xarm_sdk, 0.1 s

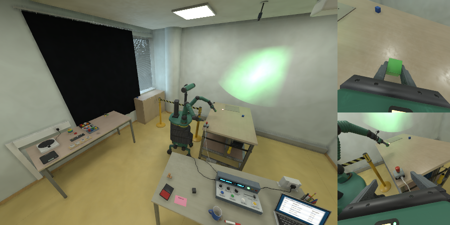R 361 -290 359, 39 78 -48, 89 -46 -3, 110. L 657 382 234, 67 -6 -74, -9 -100 0, 39. Base. Camera 329 -2017 1377, -27 84 -47, 95 30 0
right.set_servo_cartesian([360.6, -289.7, 359.4, -176.8, -60.9, 60.1])
right.set_gripper_position(850)
left.set_servo_cartesian([657.2, 381.7, 234.4, 179.7, -42.1, -5.1])
left.set_gripper_position(303)
base.move(0.0, 0.0, 0.0)

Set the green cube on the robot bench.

right.set_servo_cartesian([360.2, -289.9, 359.4, -177.0, -61.0, 60.3])
left.set_servo_cartesian([685.9, 390.1, 193.7, 180.0, -42.5, -4.0])
left.set_gripper_position(227)
base.move(0.2, 0.1, 0.0)
